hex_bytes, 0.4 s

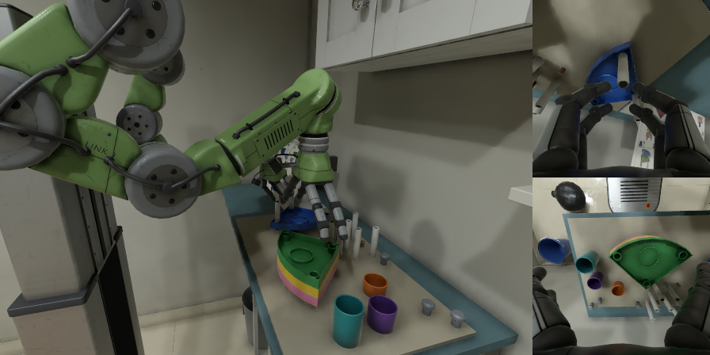R 92 251 511, 0 100 0, -26 0 96, 126, tips 18 -101 127, 18 102 129, -18 102 129, -18 -102 129. L 51 338 871, 28 92 28, -70 0 71, 29, tips 18 23 147, 18 -22 146, -18 -20 146, -18 21 146. Base. Camera 478, 0 29 96, 100 0 0

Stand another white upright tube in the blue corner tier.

8048007FF8008008000008008008008008008008008008008008008005BB5297718A487D9B1C4A8008008008008008008007F3800800800800800800800
